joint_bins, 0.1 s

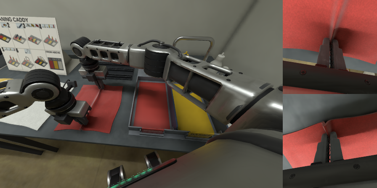R joints 81 -7 -84 46 79 -89 78, 528 55 840, 0 0 -100, -42 -91 0, 4. L joints 74 44 -83 124 79 -93 53, 347 139 841, 0 0 -100, -42 -91 0, 4. Torso joints 343. Base. Head -20 50. Camera 113 -26 1212, 60 -22 -77, -34 -94 0

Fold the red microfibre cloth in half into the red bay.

131 129 130 130 129 125 129 7 131 128 131 128 133 125 128 6 128 128 128 128 128 128
